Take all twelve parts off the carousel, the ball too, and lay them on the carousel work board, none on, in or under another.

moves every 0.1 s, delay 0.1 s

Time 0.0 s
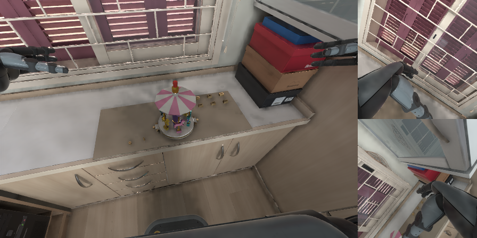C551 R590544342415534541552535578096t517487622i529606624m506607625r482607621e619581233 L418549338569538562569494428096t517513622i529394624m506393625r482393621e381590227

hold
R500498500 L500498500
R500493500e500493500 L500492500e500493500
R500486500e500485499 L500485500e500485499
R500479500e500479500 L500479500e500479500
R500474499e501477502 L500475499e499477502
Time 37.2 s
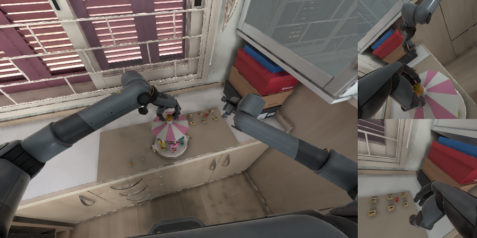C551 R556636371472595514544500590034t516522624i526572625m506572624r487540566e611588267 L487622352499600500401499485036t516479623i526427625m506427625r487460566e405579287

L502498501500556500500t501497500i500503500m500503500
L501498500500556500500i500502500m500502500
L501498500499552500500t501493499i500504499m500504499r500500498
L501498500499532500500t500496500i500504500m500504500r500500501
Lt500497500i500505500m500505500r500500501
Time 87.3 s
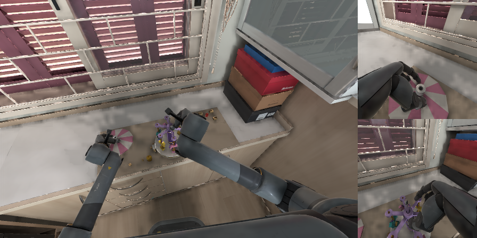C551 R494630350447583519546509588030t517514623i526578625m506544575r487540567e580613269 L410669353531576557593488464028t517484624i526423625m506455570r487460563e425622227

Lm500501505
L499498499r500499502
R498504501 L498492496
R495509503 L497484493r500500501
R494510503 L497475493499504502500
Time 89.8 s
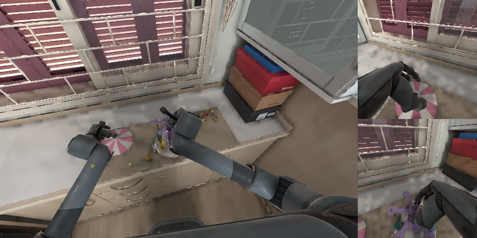C551 R489629352447583519546509588012t516525624i525564625m506544570r487540562e576614272 L415647349538579549584493446029t517485624i526423625m506456574r487460567e413617222

R500468500m500500497r500500497e496495513
R500473500
R501479500m500500497r500501497
R501488500
hold
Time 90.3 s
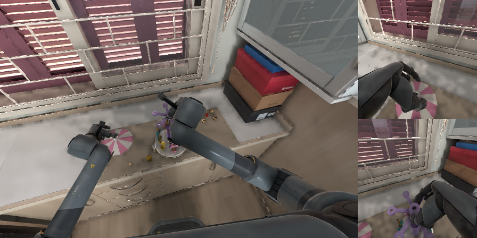C551 R490615352447583519546509588012t516525624i525564625m506544565r487541557e574612278 L415647349538579548584493446029t517485624i526423625m506456574r487460567e413617222

Rm500501498r500501499
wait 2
Lt500503501i500496501m500500505
Lt500512501i501486501m500495522
Lt500521500i502479500m500471543
Lt500524498i502479499m500448543
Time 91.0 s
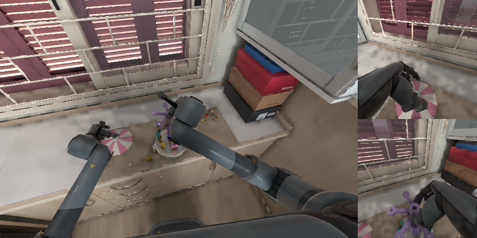C551 R490615352447583519546509588013t516525624i525564625m506545563r487542557e574612278 L415647349538579548584493446049t517496625i528409626m506451599r487460567e413617222

Rt504514497i499487496r500501500 Lt500517497i502484497m500444526
Lm500464507
Lm500482500
hold
R502500500 L501500501500501500500t500499501i500502501m500499500
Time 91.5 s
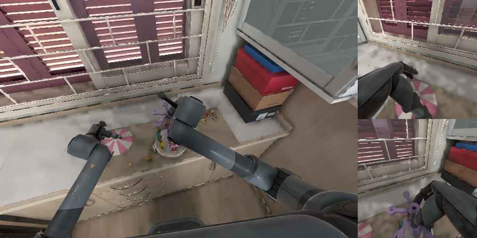C551 R490615352447583519546509588013t517525624i525564625m506545563r486543557e574612278 L415647349538579548584493446096t517513622i529394623m506394625r487460567e413617222

R509500502500501500500 L504498502500504501500t500496501m500504500
R519500504500502500500 L509496504500507502500t500498501m500502500
R531499506500503500500 L515494506500511503500t500496501i500504501m500504500
R541499508500505500500e524495487 L519492507500515504500t500495501i500504501m500501500
R547498511500506500500e526493487 L521491508500517504500t500497501m500502500
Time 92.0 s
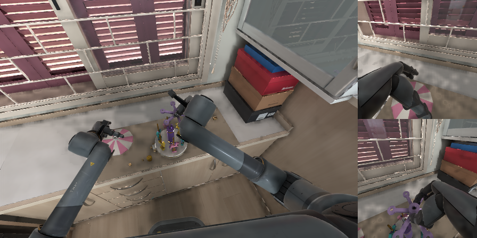C551 R500615354448583521549509586013t517525624i525564625m506545563r486543557e578612275 L420645351541580543576496436095t517509623i529398625m506397625r487460567e410616224

R550498513500506500500e525493486 L523492508500518504500t500493501i500505500m500506500
R549498513500506500500e522494486 L523491508501518504500t500492500m500510500
R548499513500506499500e520494486 L522490508501518504500t500492500i499506500m500512500
R547503513500506499500e518494485 L522491508500518504500t500492499i499509500m500505500
R546507513500506500500e516494484 L521491508500517504500t500496500i499511500m500506500
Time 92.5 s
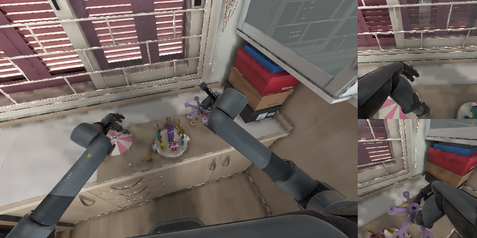C551 R527614361451583526559509580013t517525624i525564625m506545563r486543557e591608267 L433641355546584529551502414075t517498624i528405625m506409625r487460567e401611231

R545514512500506500500e515495482 L521491508500517504500t500497500i499510500m500505500
R544522510500506500500 L522492508500518504500t500494500i500504500m500507500
R538531507500506500500 L523492508500518504500t500490500i500504500m500505500
R531539506501506500500 L523492508500518504500t500490500i499506500m500507500
R522545505501506500500 L523493508501518504500t500490500i499510500m500510500
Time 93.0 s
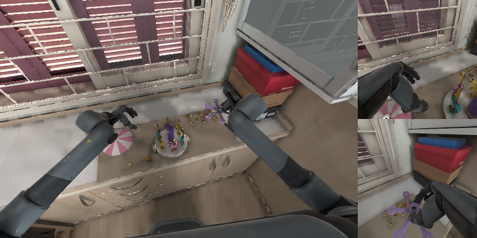C551 R549626367454583531567510574013t517525624i525564625m506545563r486543557e598606257 L445637359546588513519504402055t517488624i527417625m506416625r487460567e394604243

R513549504500506499500e492509490 L522494508501518504500t500499500i500501500m500503500
R507552502500506499500e488510493 L523493508500518504500i500502500m500501500e496484528
R505553501500507500500e485512493 L523493508500517504500t500497500i499506500m500505500e498484528
R506552500501507500500 L523494508500517504500t500490500i499511500m500512500
R506549500501506500500 L524495508500518504500t500488500i499507500
